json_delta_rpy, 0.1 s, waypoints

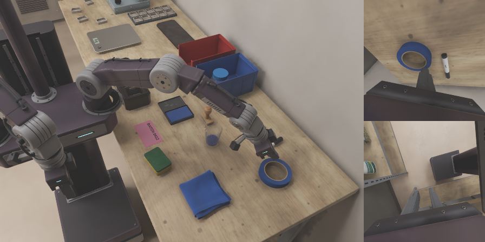R 367 4 152, 0 0 -100, -100 3 0, 30. L 488 671 63, 20 54 -82, -93 36 1, 0. Camera 872 110 893, -60 30 -74, 44 90 1

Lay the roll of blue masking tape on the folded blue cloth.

{"right": {"position": {"x": -0.5, "y": -0.1, "z": 0.1}, "rotation": {"roll": 0.3, "pitch": -0.2, "yaw": 0.0}}, "left": {"position": {"x": -2.1, "y": 1.6, "z": -3.5}, "rotation": {"roll": 0.2, "pitch": -0.2, "yaw": -0.1}, "grip": 0.36}}
